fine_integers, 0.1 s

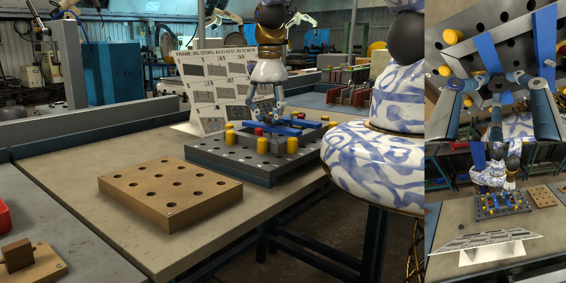R 298 -215 102, -1 -1 -100, -100 9 1, 32, tips 0 -20 145, 24 15 147, -19 15 146. Base. Camera 432 638 298, 2 -96 -29, -100 -1 -2
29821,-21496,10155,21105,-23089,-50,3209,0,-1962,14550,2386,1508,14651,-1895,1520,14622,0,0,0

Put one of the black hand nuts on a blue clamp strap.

29822,-21496,10049,21139,-23083,-45,3668,0,-2244,14574,2590,1673,14681,-2103,1684,14653,-2,-3,3
